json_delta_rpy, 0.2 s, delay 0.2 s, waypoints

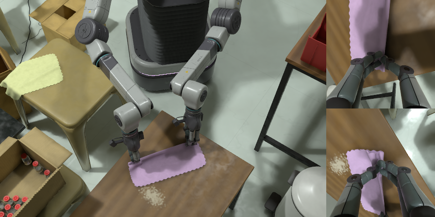R 860 -278 479, 23 4 -97, -96 -17 -24, 0, tips 0 -7 145, 12 0 145, -12 5 147. L 821 -58 478, 35 -12 -93, -92 -23 -32, 0, tips 0 8 147, 12 -4 148, -12 -4 147. Camera 1572 -267 1925, -54 7 -84, 15 99 -1

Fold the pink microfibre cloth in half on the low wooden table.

{"right": {"position": {"x": -7.7, "y": -1.2, "z": -4.8}, "rotation": {"roll": 0.1, "pitch": 0.1, "yaw": 0.1}, "thumb": {"thumb_x": 0.0, "thumb_y": 9.6, "thumb_z": -4.4}, "index": {"index_x": 0.0, "index_y": -4.5, "index_z": -2.2}, "middle": {"middle_x": 0.0, "middle_y": -8.4, "middle_z": -3.7}}, "left": {"position": {"x": -7.8, "y": -1.6, "z": -3.2}, "rotation": {"roll": 0.0, "pitch": 0.1, "yaw": 0.0}, "thumb": {"thumb_x": 0.0, "thumb_y": -12.6, "thumb_z": -5.6}, "index": {"index_x": 0.0, "index_y": 10.9, "index_z": -4.7}, "middle": {"middle_x": 0.0, "middle_y": 9.4, "middle_z": -4.0}}}
